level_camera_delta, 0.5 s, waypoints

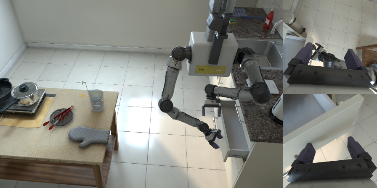R 583 1549 1172, 71 59 -37, -46 0 -89, 94. L 482 1269 1192, -3 71 -71, -100 0 4, 94. Base. Camera 2231, 0 67 74, 100 0 0

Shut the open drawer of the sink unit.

R617500491500500500501 L501500500 B500500500
